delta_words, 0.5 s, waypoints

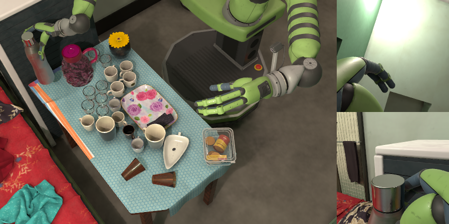R -557 1202 1051, -55 78 -29, -73 -29 62, 69, tips 15 -5 146, 23 79 145, 6 79 145. L 87 811 551, -90 42 11, 34 51 79, 112, tips 15 23 143, 23 -105 144, 6 -105 144. Camera 2116, -1 85 53, 100 2 0

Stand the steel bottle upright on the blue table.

R left 16 down 76 away 20 cw 2 close 15t502527504i498475494m500488497 Lt500500500i500500500m500500500
